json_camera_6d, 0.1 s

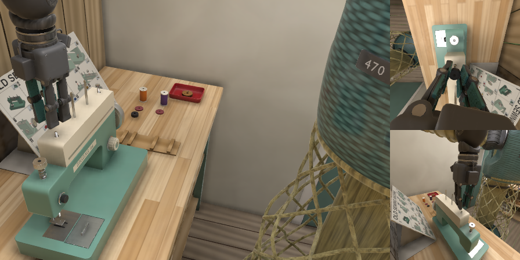R -284 -34 678, -8 81 58, -85 -36 38, 22. Base. Camera 694, 9 -81 -58
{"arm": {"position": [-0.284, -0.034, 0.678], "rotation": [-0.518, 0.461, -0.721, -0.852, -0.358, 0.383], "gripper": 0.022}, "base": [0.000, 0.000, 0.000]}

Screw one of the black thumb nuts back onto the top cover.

{"arm": {"position": [-0.285, -0.022, 0.686], "rotation": [-0.518, 0.460, -0.722, -0.852, -0.359, 0.382], "gripper": 0.012}, "base": [0.000, 0.000, 0.000]}
